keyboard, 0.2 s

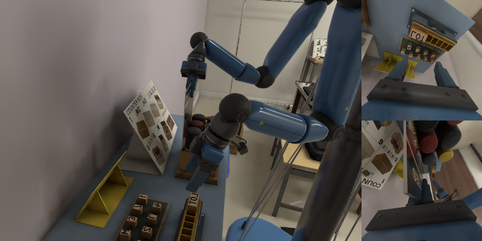R 53 306 871, -14 77 -63, 98 0 -21, 6. L 54 422 522, -39 92 -2, 3 0 -100, 68. Camera 626, 3 44 90, 100 -6 0

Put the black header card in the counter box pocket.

R> f6 s1 x6
